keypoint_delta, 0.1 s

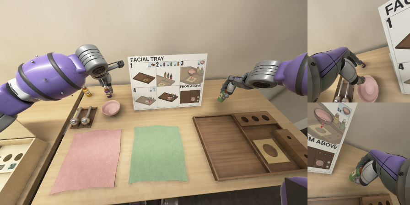R 371 391 378, 0 100 0, 31 0 95, 24, tips 15 27 124, 21 66 125, 4 67 126, -12 61 122. L -227 358 397, 0 100 -1, 50 -1 -86, 44, tips 15 -19 124, 21 -76 125, 4 -79 125, -12 -79 122. Base. Head 3 51. Camera 520, 0 77 63, 100 0 0

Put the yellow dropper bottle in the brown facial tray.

R500499500504501514495501486t500515496i499491497m501493498r500500500 L447509522509500503491500502t500504500i500498500m500500501r500501500 B500500500
